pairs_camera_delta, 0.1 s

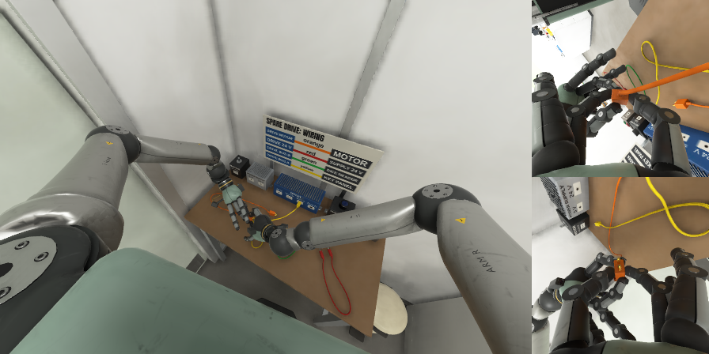R -58 172 718, -45 -7 89, -1 100 7, 10, tips 0 -16 144, 23 77 145, 0 12 147, -23 77 145. L -77 166 731, 54 84 5, 6 -9 99, 17, tips 0 18 144, 23 -94 137, 0 -17 146, -23 -96 135. Base. Camera 813, 0 -65 -76

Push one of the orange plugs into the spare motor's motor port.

R: position x=+0 y=+0 z=-1 rotation rx=+0.0 ry=+0.1 rz=+0.0 grip=+1 thumb thumb_x=+0 thumb_y=-1 thumb_z=+0 index index_x=+0 index_y=+0 index_z=+0 middle middle_x=+0 middle_y=+0 middle_z=+0 ring ring_x=+0 ring_y=+0 ring_z=+0 | L: position x=+0 y=-1 z=-1 grip=-15 thumb thumb_x=+0 thumb_y=-26 thumb_z=-14 index index_x=+0 index_y=+5 index_z=+3 middle middle_x=+0 middle_y=+39 middle_z=-24 ring ring_x=+0 ring_y=+7 ring_z=+5 | base forward=+0 left=+0 turn_left=+0.0
